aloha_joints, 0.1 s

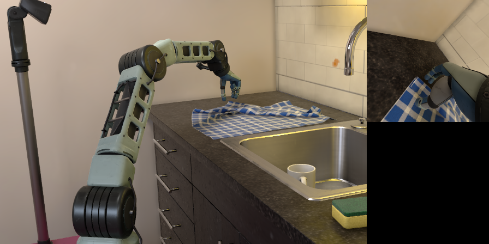R joints -60 42 -26 57 8 48 15, 855 543 952, 1 0 -100, 89 46 1, 45, tips 13 10 105, 20 69 106, 5 68 106, -8 34 55, -18 33 50. Camera 120 -1283 1328, 28 93 -23, 95 -30 -6
[-1.045, 0.731, -0.449, 0.997, 0.133, 0.830, 0.265, 0.56, 0.013, 0.010, 0.105, 0.020, 0.069, 0.106, 0.005, 0.068, 0.106, -0.008, 0.034, 0.055, -0.018, 0.033, 0.050]

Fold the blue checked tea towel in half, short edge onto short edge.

[-1.031, 0.777, -0.454, 0.918, 0.137, 0.882, 0.294, 0.41, 0.013, 0.017, 0.105, 0.020, 0.061, 0.106, 0.006, 0.063, 0.105, -0.008, 0.034, 0.055, -0.018, 0.032, 0.050]
